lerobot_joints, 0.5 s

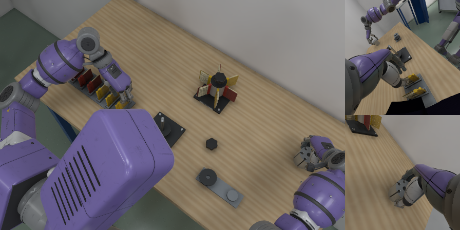R joints 104 38 -43 39 76 -71 -40, 695 -368 898, 0 0 -100, 87 50 0, 58, tips 15 10 125, 24 82 125, 7 83 126, -10 41 66. L joints 81 57 -29 99 105 -97 -54, 467 254 945, 0 0 -100, 0 100 0, 22, tips 15 -28 124, 24 -66 125, 6 -65 125, -10 -40 66. Torso joints 353. Base. Camera 115 -203 1852, 39 26 -88, 60 -80 3
{"right_j1.pos": 104.4, "right_j2.pos": 38.2, "right_j3.pos": -43.5, "right_j4.pos": 39.2, "right_j5.pos": 76.3, "right_j6.pos": -71.1, "right_j7.pos": -39.6, "right_grip.pos": 60, "right_thumb_x.pos": 15.3, "right_thumb_y.pos": 9.8, "right_thumb_z.pos": 124.6, "right_index_x.pos": 23.9, "right_index_y.pos": 81.9, "right_index_z.pos": 125.5, "right_middle_x.pos": 6.5, "right_middle_y.pos": 82.7, "right_middle_z.pos": 125.5, "right_ring_x.pos": -9.9, "right_ring_y.pos": 40.6, "right_ring_z.pos": 66.2, "left_j1.pos": 81.4, "left_j2.pos": 57.3, "left_j3.pos": -29.2, "left_j4.pos": 98.7, "left_j5.pos": 104.6, "left_j6.pos": -96.9, "left_j7.pos": -54.3, "left_grip.pos": 23, "left_thumb_x.pos": 15.1, "left_thumb_y.pos": -28.2, "left_thumb_z.pos": 124.3, "left_index_x.pos": 23.9, "left_index_y.pos": -65.6, "left_index_z.pos": 125.5, "left_middle_x.pos": 5.9, "left_middle_y.pos": -64.6, "left_middle_z.pos": 125.4, "left_ring_x.pos": -10.1, "left_ring_y.pos": -40.3, "left_ring_z.pos": 66.4, "t1.pos": 353.3, "forward.pos": 0.0, "left.pos": 0.0, "turn_left.pos": 0.0}

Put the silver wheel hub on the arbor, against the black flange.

{"right_j1.pos": 107.2, "right_j2.pos": 39.4, "right_j3.pos": -46.5, "right_j4.pos": 41.3, "right_j5.pos": 78.0, "right_j6.pos": -72.7, "right_j7.pos": -36.9, "right_grip.pos": 34, "right_thumb_x.pos": 17.3, "right_thumb_y.pos": 41.4, "right_thumb_z.pos": 118.5, "right_index_x.pos": 22.8, "right_index_y.pos": 64.0, "right_index_z.pos": 123.3, "right_middle_x.pos": 5.5, "right_middle_y.pos": 64.6, "right_middle_z.pos": 121.5, "right_ring_x.pos": -9.9, "right_ring_y.pos": 40.6, "right_ring_z.pos": 63.2, "left_j1.pos": 81.1, "left_j2.pos": 57.4, "left_j3.pos": -29.2, "left_j4.pos": 98.8, "left_j5.pos": 104.6, "left_j6.pos": -96.8, "left_j7.pos": -54.4, "left_grip.pos": 23, "left_thumb_x.pos": 15.1, "left_thumb_y.pos": -28.2, "left_thumb_z.pos": 124.4, "left_index_x.pos": 23.8, "left_index_y.pos": -65.4, "left_index_z.pos": 125.1, "left_middle_x.pos": 5.9, "left_middle_y.pos": -64.3, "left_middle_z.pos": 124.9, "left_ring_x.pos": -10.1, "left_ring_y.pos": -39.5, "left_ring_z.pos": 65.8, "t1.pos": 354.4, "forward.pos": 0.1, "left.pos": 0.1, "turn_left.pos": 0.0}
